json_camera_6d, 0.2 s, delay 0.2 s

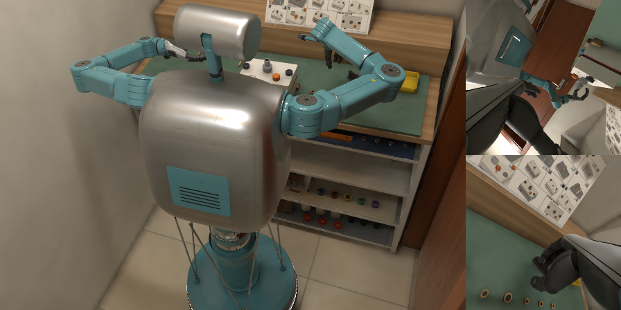R 370 -341 1647, 9 66 74, 65 -61 46, 30, tips 15 25 124, 21 69 125, 4 69 125. L -105 -410 1634, 89 -46 0, -39 -74 55, 96, tips 15 22 118, 21 -116 118, 4 -117 120. Base. Camera 1984, -10 -66 -74
{"right": {"position": [0.370, -0.341, 1.647], "rotation": [-0.752, -0.442, 0.489, 0.652, -0.606, 0.456], "gripper": 0.030, "thumb": [0.015, 0.025, 0.124], "index": [0.021, 0.069, 0.125], "middle": [0.004, 0.069, 0.125]}, "left": {"position": [-0.105, -0.410, 1.634], "rotation": [0.250, 0.487, 0.837, -0.388, -0.741, 0.548], "gripper": 0.096, "thumb": [0.015, 0.022, 0.118], "index": [0.021, -0.116, 0.118], "middle": [0.004, -0.117, 0.120]}, "base": [0.000, 0.000, 0.000]}

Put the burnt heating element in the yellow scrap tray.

{"right": {"position": [0.442, -0.348, 1.670], "rotation": [-0.674, -0.508, 0.536, 0.732, -0.559, 0.391], "gripper": 0.030, "thumb": [0.015, 0.024, 0.124], "index": [0.021, 0.069, 0.125], "middle": [0.004, 0.069, 0.125]}, "left": {"position": [-0.105, -0.410, 1.634], "rotation": [0.250, 0.487, 0.837, -0.388, -0.741, 0.547], "gripper": 0.096, "thumb": [0.015, 0.022, 0.118], "index": [0.021, -0.117, 0.118], "middle": [0.004, -0.117, 0.119]}, "base": [0.000, 0.000, 0.001]}
